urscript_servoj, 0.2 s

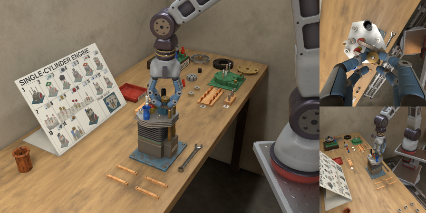R joints 21 10 119 0 51 165, 687 -155 233, 0 0 -100, -99 10 0, 24, tips 18 -20 147, 18 21 147, -18 16 146, -18 -18 146. Torso joints 399. Base. Camera 755 753 761, -5 -85 -52, -100 6 0
servoj([0.3693, 0.1720, 2.0788, -0.0014, 0.8891, 2.8778])
rq_move(206)
set_thumb([0.018, -0.020, 0.147])
set_index([0.018, 0.021, 0.147])
set_middle([-0.018, 0.016, 0.146])
set_ring([-0.018, -0.018, 0.146])
set_torso([0.399])
set_base([0.000, 0.000, 0.0000])

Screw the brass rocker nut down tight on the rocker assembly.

servoj([0.3731, 0.1656, 2.0874, -0.0013, 0.8868, 2.7223])
rq_move(204)
set_index([0.018, 0.022, 0.147])
set_base([0.000, 0.000, 0.0002])
